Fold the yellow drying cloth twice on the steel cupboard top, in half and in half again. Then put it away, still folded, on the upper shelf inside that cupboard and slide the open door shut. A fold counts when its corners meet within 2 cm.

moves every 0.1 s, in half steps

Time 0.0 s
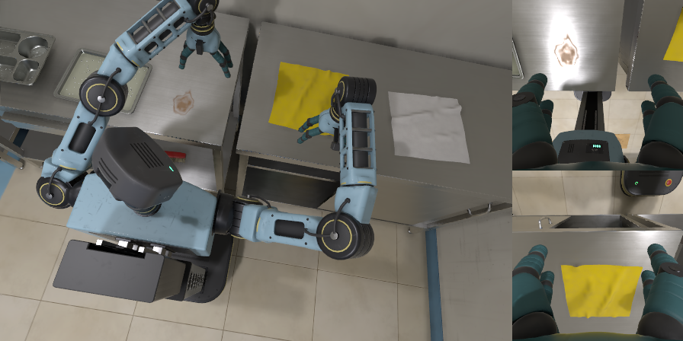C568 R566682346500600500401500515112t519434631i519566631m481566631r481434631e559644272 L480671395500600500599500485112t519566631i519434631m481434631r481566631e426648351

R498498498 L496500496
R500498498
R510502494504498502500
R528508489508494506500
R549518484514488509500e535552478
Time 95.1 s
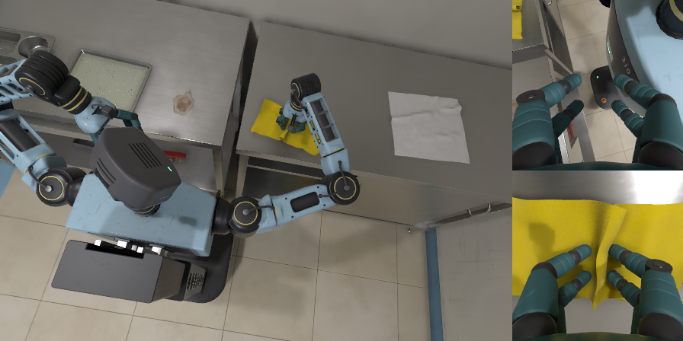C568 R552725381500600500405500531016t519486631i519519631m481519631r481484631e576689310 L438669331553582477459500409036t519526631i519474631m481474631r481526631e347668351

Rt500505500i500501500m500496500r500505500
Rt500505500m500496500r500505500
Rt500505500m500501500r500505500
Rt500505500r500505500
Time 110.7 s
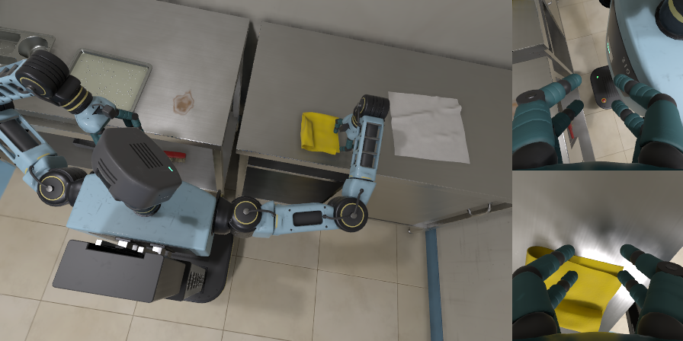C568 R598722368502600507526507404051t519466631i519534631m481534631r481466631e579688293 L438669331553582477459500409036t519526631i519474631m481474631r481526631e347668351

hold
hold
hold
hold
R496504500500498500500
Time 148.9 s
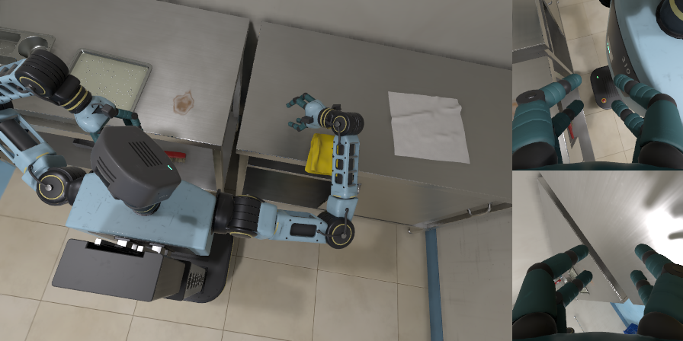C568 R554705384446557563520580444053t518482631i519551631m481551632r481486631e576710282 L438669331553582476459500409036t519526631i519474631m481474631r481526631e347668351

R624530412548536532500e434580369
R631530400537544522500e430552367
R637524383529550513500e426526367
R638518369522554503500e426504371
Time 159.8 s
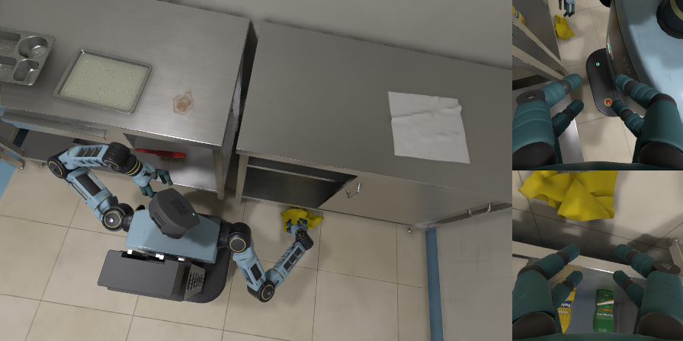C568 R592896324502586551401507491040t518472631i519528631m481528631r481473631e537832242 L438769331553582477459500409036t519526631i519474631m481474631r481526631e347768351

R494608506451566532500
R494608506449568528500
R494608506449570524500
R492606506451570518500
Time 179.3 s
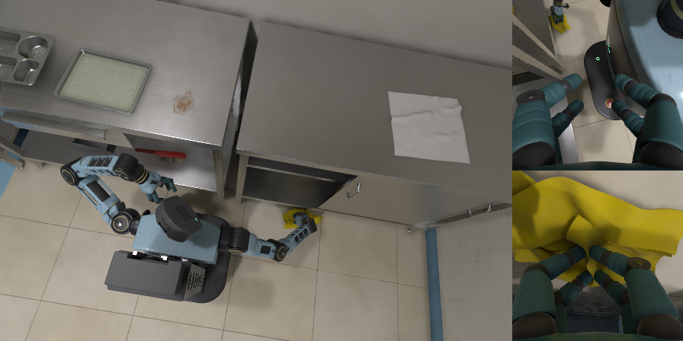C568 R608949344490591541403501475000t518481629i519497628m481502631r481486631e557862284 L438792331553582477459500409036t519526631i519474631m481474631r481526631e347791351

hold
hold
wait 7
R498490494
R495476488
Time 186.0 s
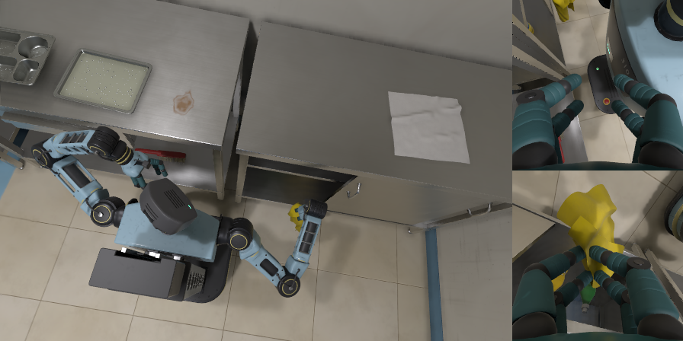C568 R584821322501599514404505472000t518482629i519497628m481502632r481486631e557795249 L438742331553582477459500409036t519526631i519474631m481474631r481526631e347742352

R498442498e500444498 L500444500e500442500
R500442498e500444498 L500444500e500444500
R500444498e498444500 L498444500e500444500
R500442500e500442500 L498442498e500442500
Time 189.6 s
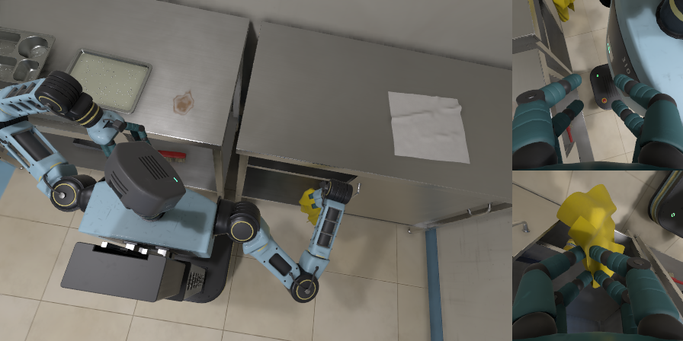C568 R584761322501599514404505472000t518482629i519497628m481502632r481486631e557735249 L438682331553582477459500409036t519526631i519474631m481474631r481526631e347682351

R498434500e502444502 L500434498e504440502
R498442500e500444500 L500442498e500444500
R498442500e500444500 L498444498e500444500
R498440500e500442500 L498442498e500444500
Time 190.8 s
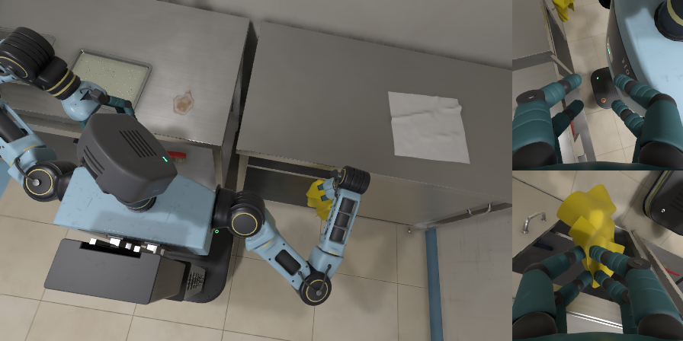C568 R584733322501599514404505472000t518482629i519497628m481502632r481486631e557707249 L438654331553582477459500409036t519526631i519474631m481474631r481526631e347654352

R498438498e500440500 L498438498e500440500
R498440498e500440498 L498440498e500440498
R498440498e500442500 L498442498e500442500
R498446498e498442498 L498448498e498444498
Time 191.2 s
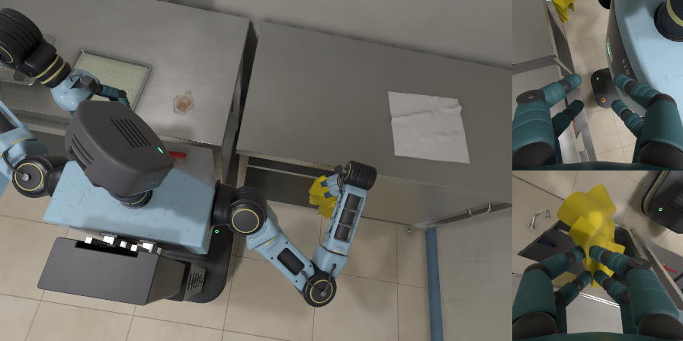C568 R584724322501599514404505472000t518482629i519497628m481502632r481486631e557698249 L438645331553582477459500409036t519526631i519474631m481474631r481526631e347645352

R498454498e496446496 L498456498e494450496
R498468498e496460496 L498468498e494464496
hold
hold
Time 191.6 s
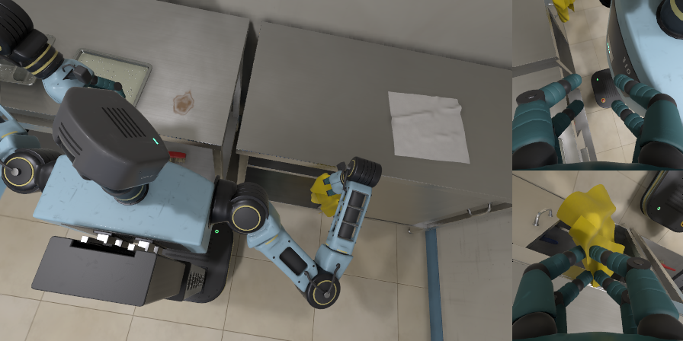C568 R584718322501599514404505472000t518482629i519497628m481502632r481486631e557691248 L438640331553582477459500409036t519526631i519474631m481474631r481526631e347638351

hold
R500496500
hold
hold
hold
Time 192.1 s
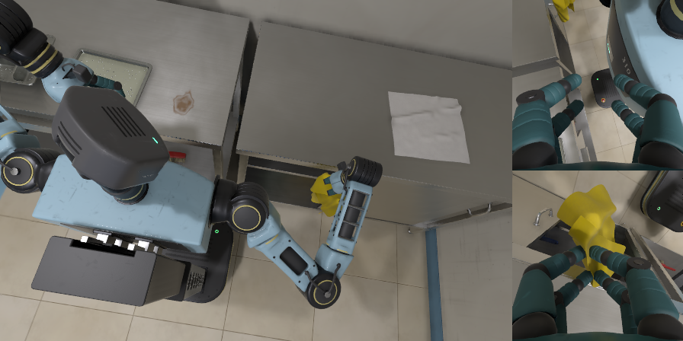C568 R584718322501599514404505472000t518482629i519497628m481502632r481486631e557691249 L438639331553582477459500409036t519526631i519474631m481474631r481526631e347638351

hold
R498498498
hold
hold
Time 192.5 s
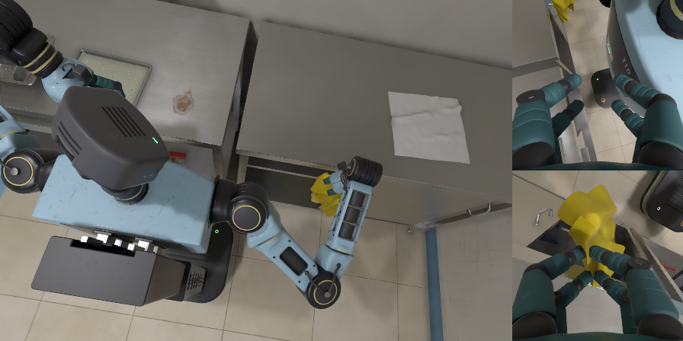C568 R584718322501599514404505472000t518482629i519497628m481502632r481486631e557691249 L438639331553582477459500409036t519526631i519474631m481474631r481526631e347638351

hold
hold
hold
hold
R500468500512500501500 L503506512500498498500t500507500i500493500m500493500r500507500
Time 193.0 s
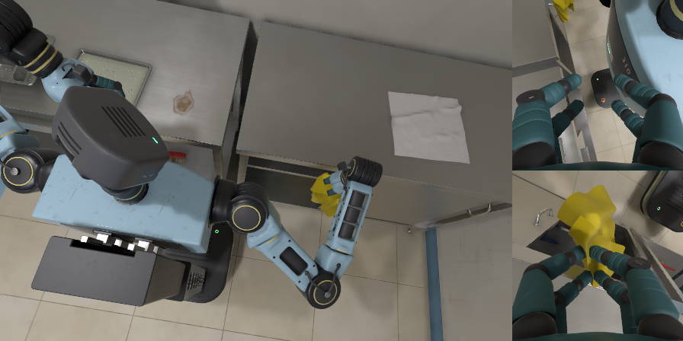C568 R584718322501599514404505472000t518482629i519497628m481502632r481486631e557691249 L438639331553582477459500409036t519526631i519474631m481474631r481526631e347638351

R502434504522498505500 L507514526502496498500
R504398506536498508500i500479485e498504504 L512524541502494496500
R504376508543498510500e506494504 L516528551502494496500
R504364510549498512500e510482500 L519530557502494494500
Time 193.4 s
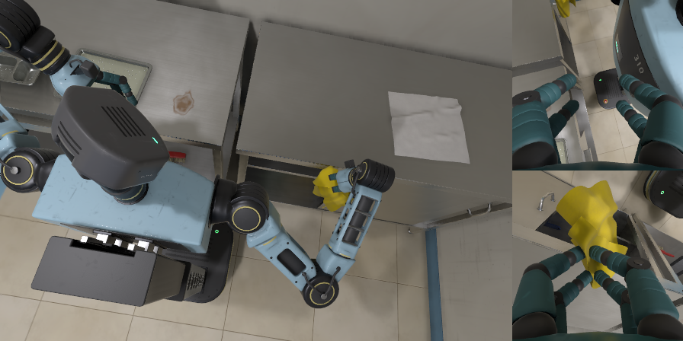C568 R585706323498596529404506472000t518482629i519497628m481502632r481486631e557692249 L440642336554581478461501408049t519532631i519468631m481468631r481532631e346640352

R504358510551498512500e516478501 L521532559504492494500
R504356510553498514500e521484513 L521532561504492494500
R504354510553498514500e525486519 L521532561504492494500
R505354512553498514500e525478515 L519532561504492494500
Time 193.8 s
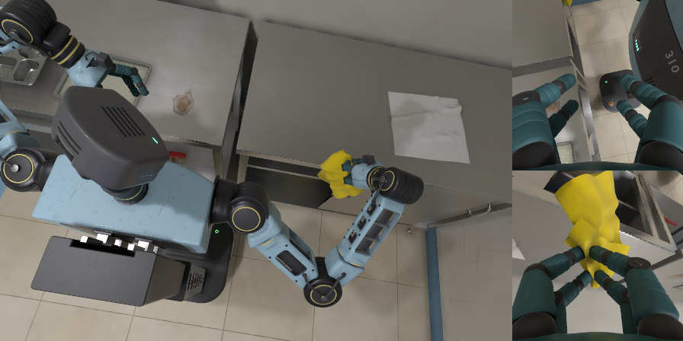C568 R586683326491584553404507473000t518482629i519497628m481502632r481486631e560689250 L443647346558580481465503406049t519533631i519467631m481467631r481533631e347643353

R503354514551498514500e527474517 L519532561504492494500
R495356520547498512500e533470526 L521532561504492494500
R485360531541498510500e538466532 L521532563504490494500
R470368547530498509500 L521532563504490494500
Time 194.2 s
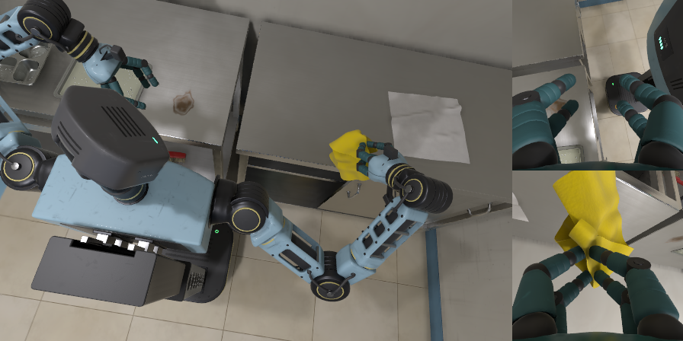C568 R586661329486568572404507474000t518482629i519497628m481502632r481486631e565684254 L447652356561578484469505405049t519533631i519467631m481467631r481533631e347646355

R457378562 L521532563502490494500
R443384573510498506500 L521532563502492494500
R436392579 L519534561502492492500
R428402587502498504500 L521534559502492490500
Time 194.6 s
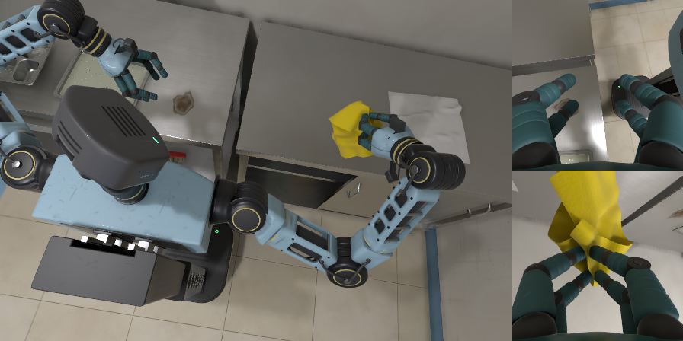C568 R579643339483562576404506474000t518482629i519497628m481502632r481486631e572674262 L451657366564576487473506404049t519533631i519467631m481467631r481533631e349649357

R422416592 L525536557501490488500
R412440598500498504500 L530540551499488484500
R407464604500498504500 L534544544499488478500
R403482607498498504500 L538546538497486474500
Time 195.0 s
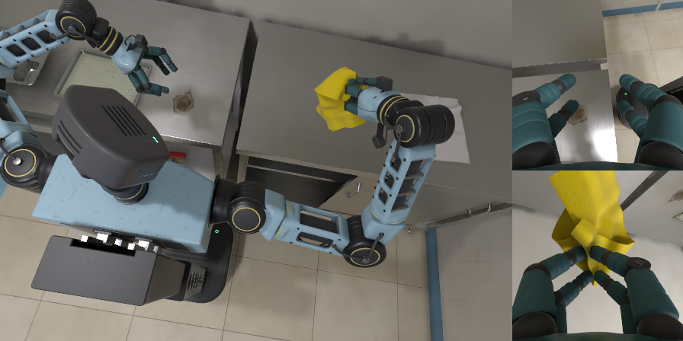C568 R567632355482563576404504473000t518482629i519497628m481502632r481486631e578663273 L456664374570571490478508403049t519533631i519467631m481467631r481533631e350654359

R401492609 L540546534495486472500
R399496609498498502500 L540548532493486470500
R399500609 L542548532493488470500e498538500
R401500609498498504500 L541548530493488468500
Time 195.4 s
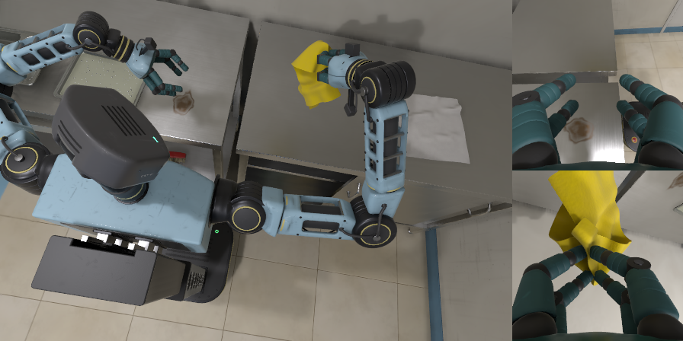C568 R552631372480564574404503472000t518482629i519497628m481502632r481486631e579653283 L463671380580560493486506401049t519533631i519467631m481467631r481533631e350660359

R403500605 L541546530493488470500
R414500594 L535540526493490472500
R426500578500500502500 L529534523495492476500
R450500550 L519522515497494484500
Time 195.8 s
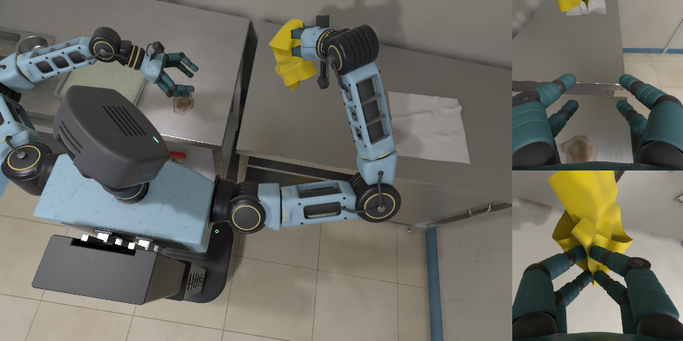C568 R539631387479565573404501472000t518482629i519497628m481502632r481486631e578645295 L469678385588547495492504400049t519533631i519467631m481467631r481533631e351666359

hold
hold
hold
hold
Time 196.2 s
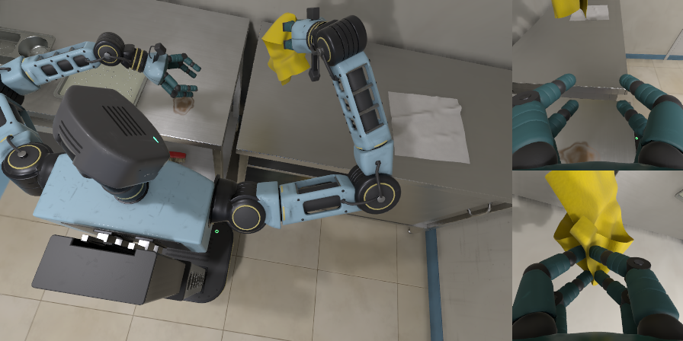C568 R536632391479564573404501472000t518482629i519497628m481502632r481486631e577643298 L470679386590544496494504400049t519533631i519467631m481467631r481533631e351667359

hold
hold
hold
hold
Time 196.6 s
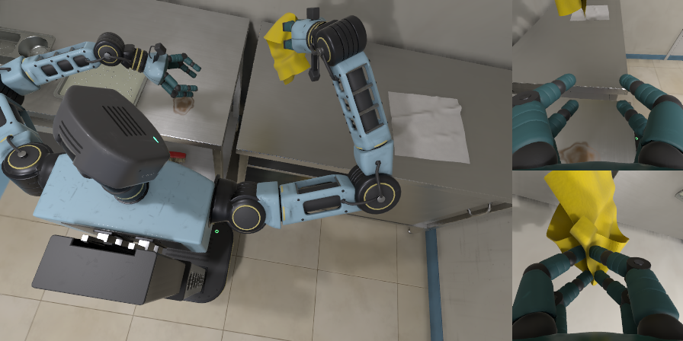C568 R535632391479564574404501472000t518482629i519497628m481502632r481486631e577643298 L470679386590544496494504400049t519533631i519467631m481467631r481533631e351667359

R496498496 L500498496
hold
hold
hold
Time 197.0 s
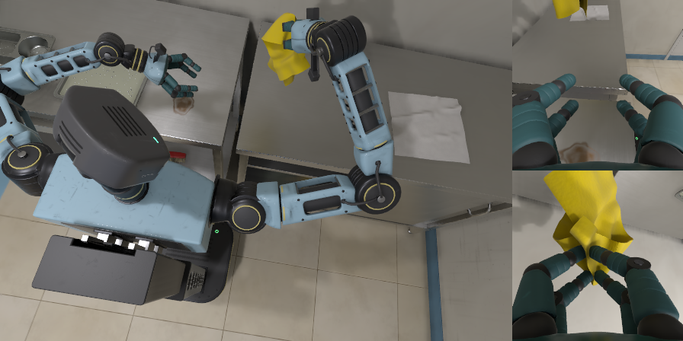C568 R535632391479564574404501472000t518482629i519497628m481502632r481486631e577643298 L471679386590544496494504400049t519533631i519467631m481467631r481533631e351667359

hold
hold
hold
hold
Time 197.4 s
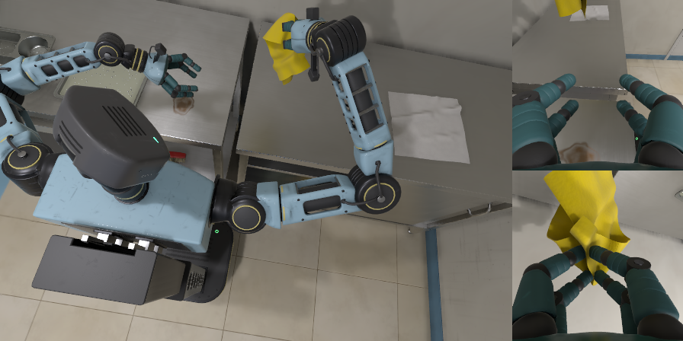C568 R535632391479564574404501472000t518482629i519497628m481502632r481486631e577643298 L471679386590544496494504400049t519533631i519467631m481467631r481533631e351667359

hold
hold
hold
hold
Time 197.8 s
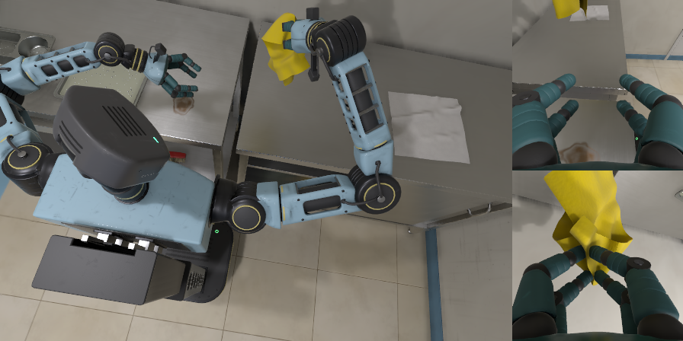C568 R535632391479564574404501472000t518482629i519497628m481502632r481486631e577643298 L471679386590544496494504400049t519533631i519467631m481467631r481533631e351667359

R498502496 L500500498500500498500
R502524494490500496500 L506506502497502488500
R504552492480500491500e500492498 L514512505495504476500
R508574492471500487500 L520520509495506468500
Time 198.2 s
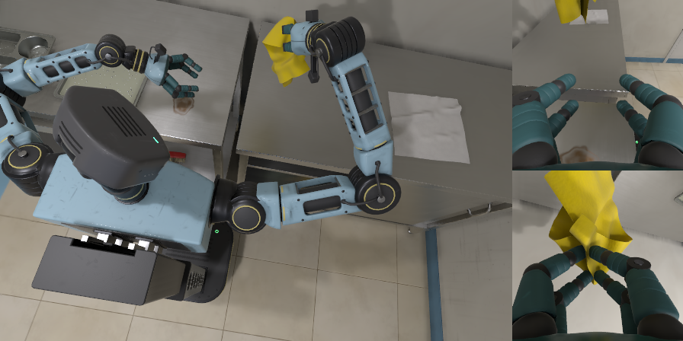C568 R536635390480567571404501472000t518482629i519498628m481502632r481486631e577643297 L472679386592540495493503400049t519533631i519467631m481467631r481533631e351670359

R508588492467502486500 L523522511494506462500
R510592490465502486500 L525524513494506460500
R510594490465502486500 L525524513494504458500
R510588490465502486500 L525524513494504460500
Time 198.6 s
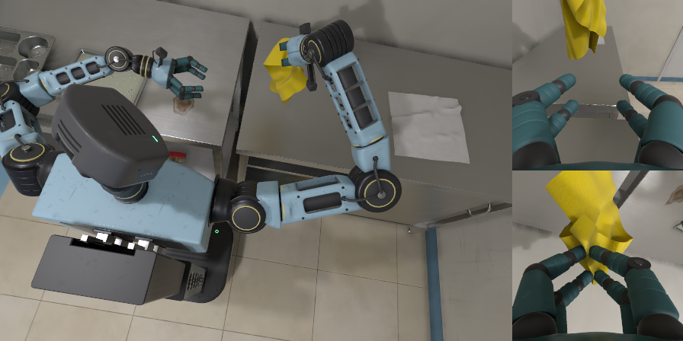C568 R537649389486580558404503472000t518482629i519498628m481502632r481487631e577642298 L476683388597520490490501401049t519533631i519467631m481467631r481533631e355681358

R508580490469502487500 L521522511494502464500
R504556492478502491500 L514514505495502474500
L506508502
hold
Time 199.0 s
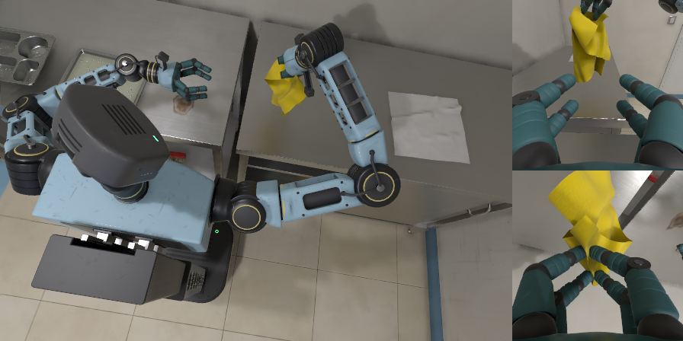C568 R539660388491588547404504473000t518482629i519498628m481502632r481487631e576642300 L479685390599505488488500401049t519533631i519467631m481467631r481533631e359692356

hold
hold
hold
hold
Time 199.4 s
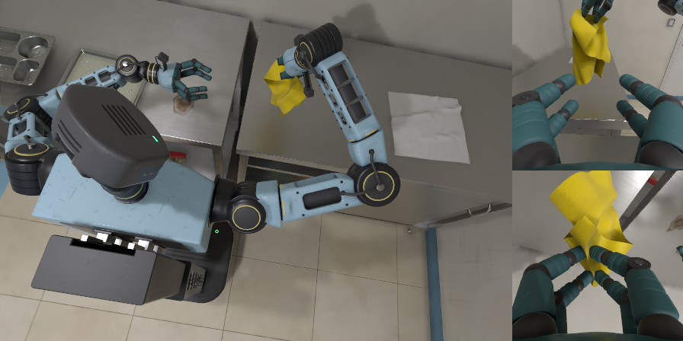C568 R539660388491588546404505473000t518482629i519498628m481502632r481487631e576642300 L479685390599504488488500401049t519533631i519467631m481467631r481533631e359692356

hold
hold
hold
hold
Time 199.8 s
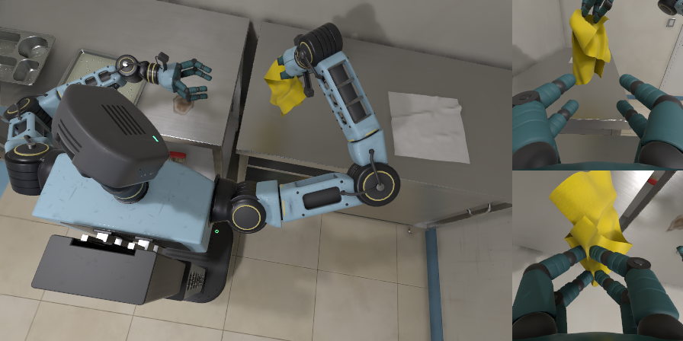C568 R539660388491588546404505473000t518482629i519498628m481502632r481487631e576642300 L479685390599504488488500401049t519533631i519467631m481467631r481533631e359692356

hold
hold
hold
hold
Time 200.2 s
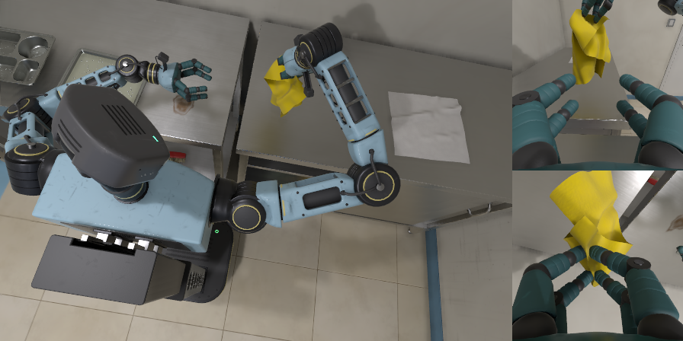C568 R539660388491588546404505473000t518482629i519498628m481502632r481487631e576642300 L479685390599504488488500401049t519533631i519467631m481467631r481533631e359692356

hold
hold
hold
R502498498496514506500 L506500494500492502500
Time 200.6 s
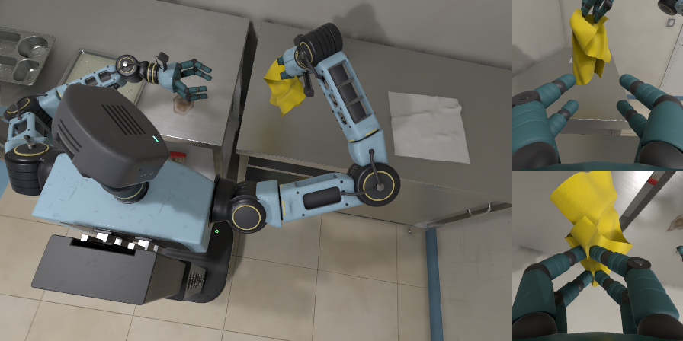C568 R539660388491588546404504473000t518482629i519498628m481502632r481487631e576642300 L479685390599504488488500401049t519533631i519467631m481467631r481533631e359692356

R504496500493528514500 L512498489500486506500
R504496502491542520500 L515498483500480508500
R506496502489548523500 L515498481500478508500
R506496502489550523500 L517498481500476506500
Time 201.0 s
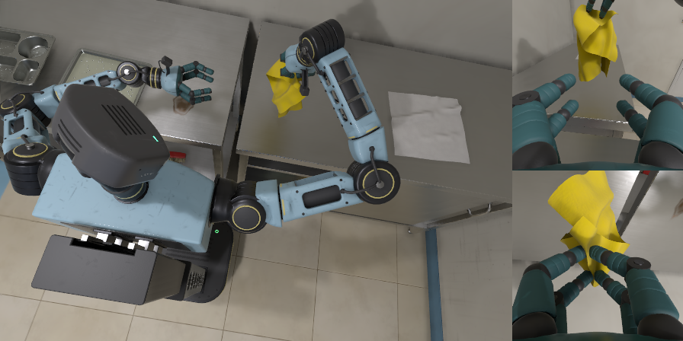C568 R540660388491590543400493494000t518482629i519498628m481502632r481487631e576641301 L481685388600508499499500400049t519533631i519467631m481467631r481533631e357689356

R506496502487550523500 L519496479500476504500
R506496502487550523500 L525494475500476502500
R506496502487552523500t500516494 L521494475500476500500e502356546
R506496502489552523500 L519492473500478498500e520338547
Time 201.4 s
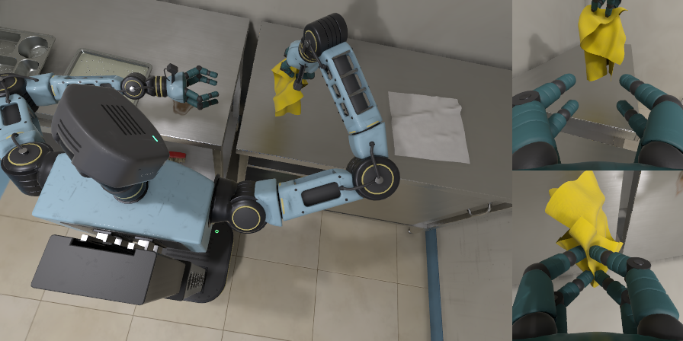C568 R541660389491592539404482522000t518482629i519498628m481502632r481487631e575639303 L486685385599508511511500401049t519533631i519467631m481467631r481533631e356675362

R506496502489552521500e496494506 L509498484500476500500e536340538
R506494502489552521500 L507502488500474500500e549366530
R504494502487552521500 L508504492502472502500e549400522
R504494502487550519500r500530483 L510504492502472500500e553434520
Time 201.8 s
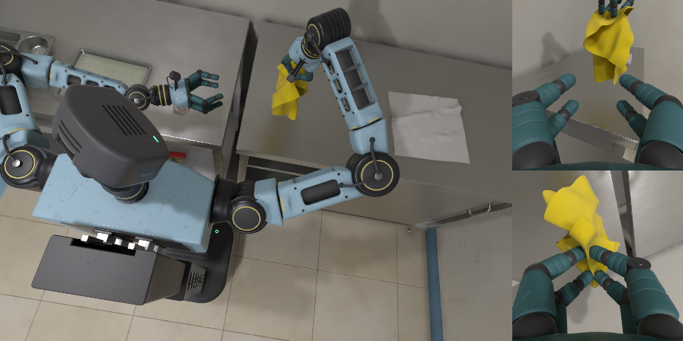C568 R542659389491593535417473549000t518482629i519498628m481502632r481487631e574638304 L488684383597507524524499403049t519533631i519467631m481467631r481533631e362653367

R504496502489546517500 L512504489502476500500
R502496500493532512500 L508504492502482500500
R500498498496518506500 L504502492
hold
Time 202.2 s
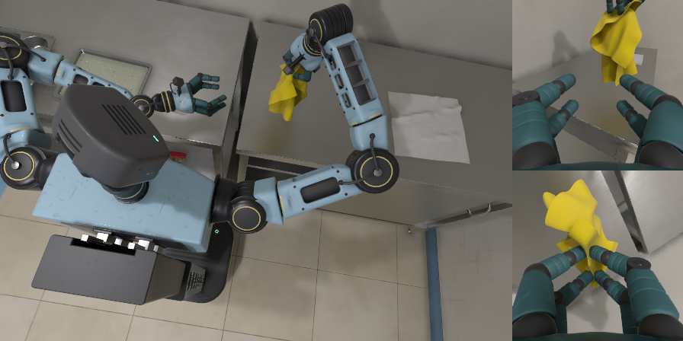C568 R543659389491594533428471563000t518482629i519498628m481502632r481487631e574636305 L489685382594507533533500406049t519533631i519467631m481467631r481533631e368648369

hold
R498498498500502500500
Rm500469478
hold
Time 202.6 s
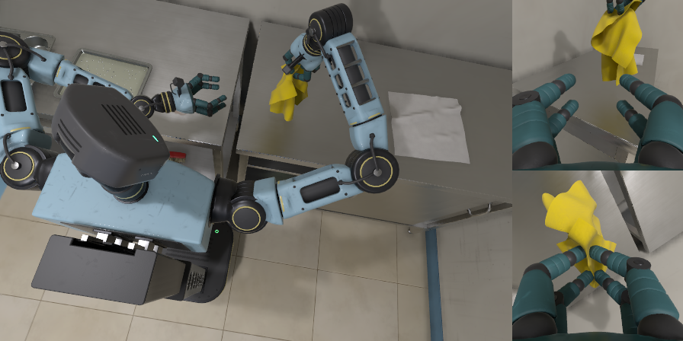C568 R543659389491594533429471564000t518482629i519498628m481502632r481487631e574636305 L489685382594507533534500406049t519533631i519467631m481467631r481533631e369648369

hold
hold
hold
hold
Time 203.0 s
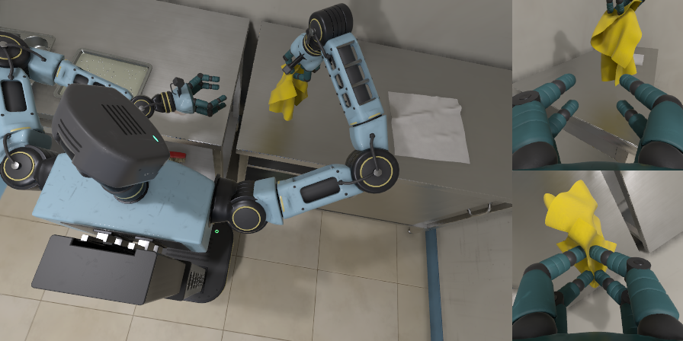C568 R543659389491594533429471564000t518482629i519498628m481502632r481487631e573636305 L489685382594507533533500406049t519533631i519467631m481467631r481533631e369648369

hold
hold
hold
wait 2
R492494502502490496500 L510504502500506506500
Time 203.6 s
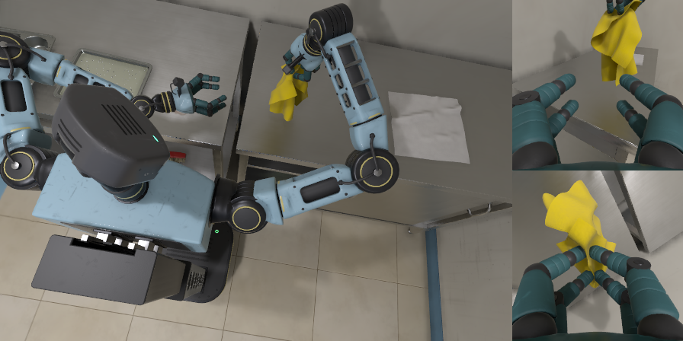C568 R543659389491594533429471564000t518482629i519498628m481502632r481487631e574636305 L489685382594507533533500406049t519533631i519467631m481467631r481533631e369648369

R486488505504480492500 L522508507498514510500
R480482507506472490500 L535512510499520514500
R480480509505468488500 L539514512497522516500
R478480509505466488500 L539514512497522516500
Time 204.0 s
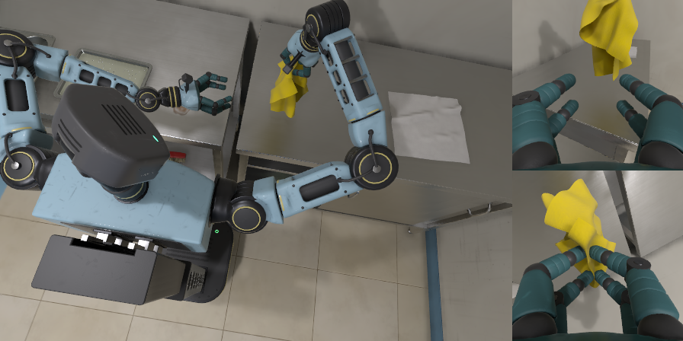C568 R541657391491594534419474552000t518482629i519498628m481502632r481487631e573635307 L495687383596514524524501403049t519533631i519467631m481467631r481533631e372647370

R478480509505466488500 L539512510497524516500
R478480509505466488500 L539512510499524514500
R478480509505468488500 L541514512499526514500
R478480509505468488500 L541514512499526512500
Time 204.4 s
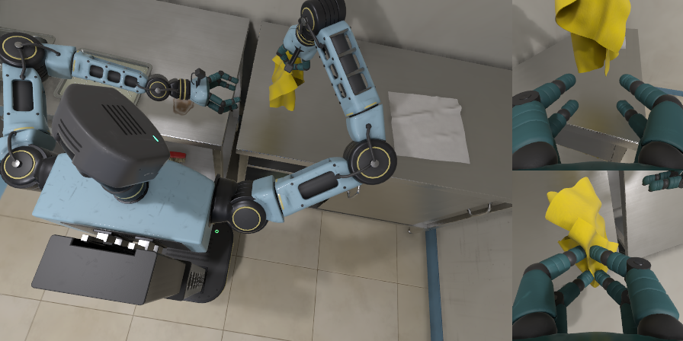C568 R538654393491593535409478536000t518482629i519498628m481502632r481487631e571632309 L501690385597522510510502401049t519533631i519467631m481467631r481533631e376651372

R478480507507468488500 L539516514498526510500
R478480507507466486500 L537514512498524508500
R480480507505468488500 L533514512498522508500
R484484505504478490500e491496514 L522510509498516504500
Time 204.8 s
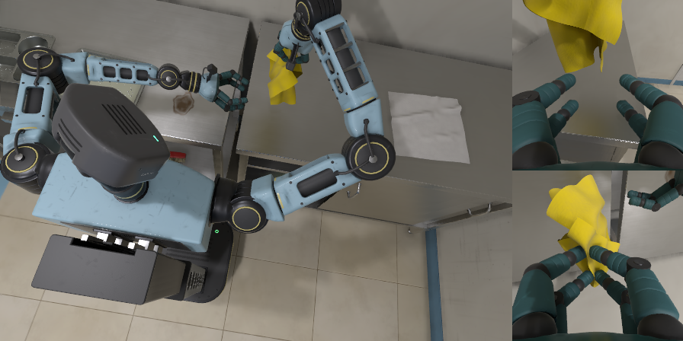C568 R535651394492593536403484519000t518482629i519498628m481502632r481487631e569630310 L508692387596527497497501400049t519533631i519467631m481467631r481533631e380663373

hold
hold
L500498498
hold
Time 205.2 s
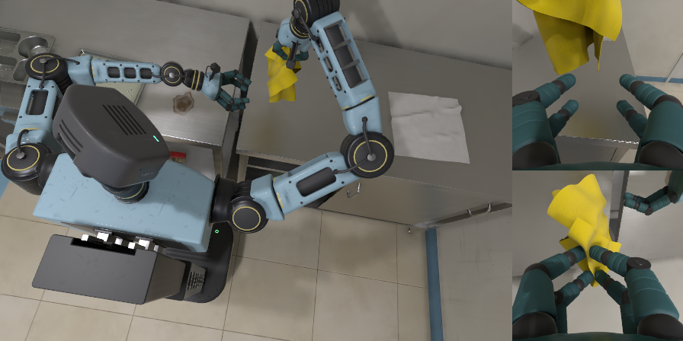C568 R534650395492593537402486516000t518482629i519498628m481502632r481487631e569630311 L509693387596528494494500400049t519533631i519467631m481467631r481533631e382668373

L498498498500500500500
hold
hold
hold
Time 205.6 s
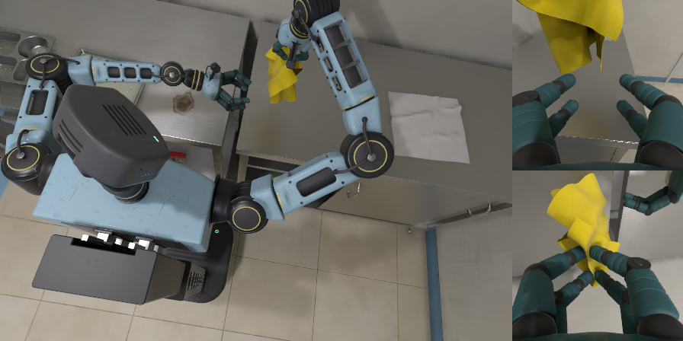C568 R534650395492593536402486516000t518482629i519498628m481502632r481487631e569630312 L509693387596528494494500400049t519533631i519467631m481467631r481533631e382668373

hold
hold
hold
hold
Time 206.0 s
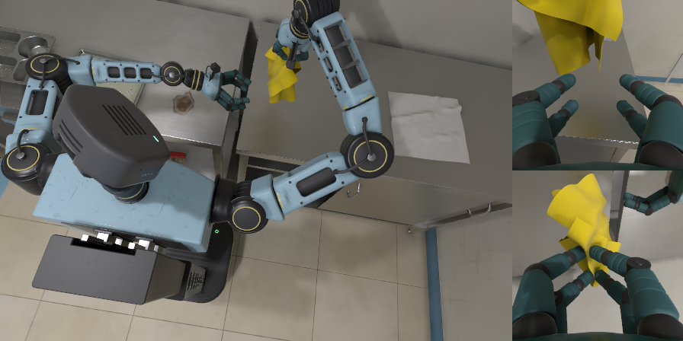C568 R534650395492593536402486516000t518482629i519498628m481502632r481487631e569630312 L509693387596528494494500400049t519533631i519467631m481467631r481533631e382668373

hold
hold
hold
L502500498t500499500i500501500m500501500r500499500
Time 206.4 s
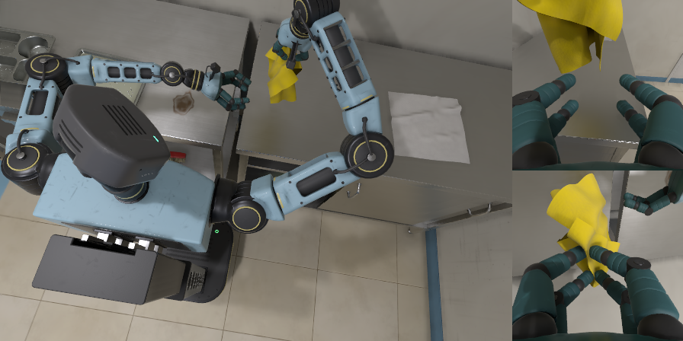C568 R534650395492593536402486516000t518482629i519498628m481502632r481487631e569630311 L509693387596528494494500400049t519533631i519467631m481467631r481533631e382668373

L518506495t500495500i500505500m500505500r500495500
L538512494500500502500
L554516491500500504500t500496500i500505500r500495500
L564518491t500495500i500508499m500508499r500492499
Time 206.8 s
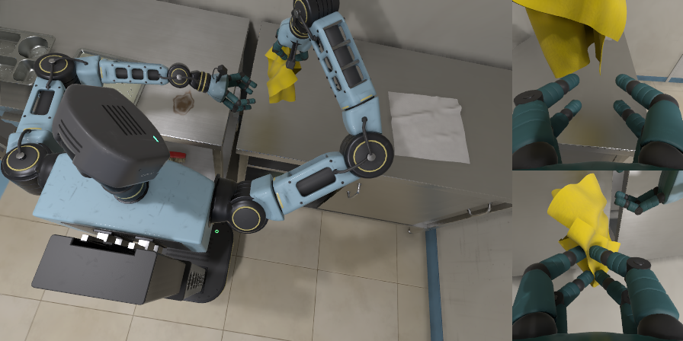C568 R534650395492593536402486516000t518482629i519498628m481502632r481487631e569630312 L515695387596529494494500400040t519528631i519472631m481472631r481528631e386668374

L566518491500500504500t500499500i500501500m500501500r500499500
L566518491500500504500
L566512493i500498500m500498500r500502500
L566506493i500499500m500499500
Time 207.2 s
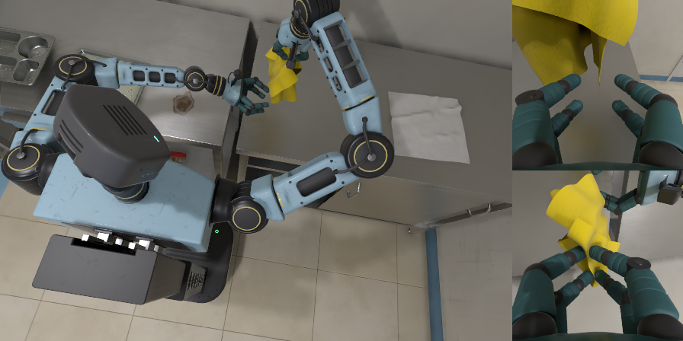C568 R534650395492593536402486516000t518482629i519498628m481502632r481487631e569630312 L525698386595531493493500400038t519527631i519473631m481473631r481527631e397669374

L562500493
L556498493
L538498496
hold
